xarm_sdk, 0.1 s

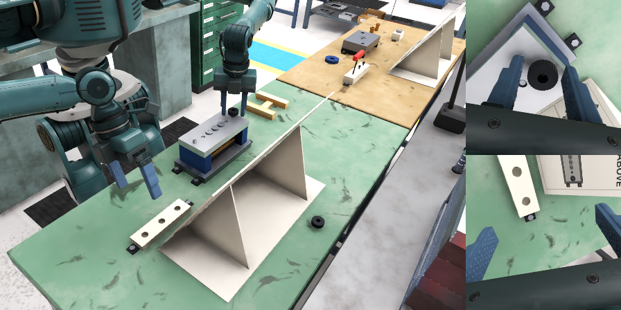R 423 -223 146, 35 0 -94, 94 -1 35, 104. L 369 168 113, 0 0 -100, 83 56 0, 42. Base. Camera 858 -526 644, -44 64 -63, 80 60 5
right.set_servo_cartesian([423.4, -223.1, 146.3, 159.6, -0.1, 89.2])
right.set_gripper_position(804)
left.set_servo_cartesian([368.8, 168.2, 113.2, -180.0, 0.0, 124.4])
left.set_gripper_position(322)
base.move(0.0, 0.0, 0.0)

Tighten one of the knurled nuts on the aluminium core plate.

right.set_servo_cartesian([423.7, -222.9, 146.2, 159.6, -0.1, 89.2])
left.set_servo_cartesian([369.1, 167.8, 113.3, -179.9, 0.0, 124.5])
left.set_gripper_position(335)
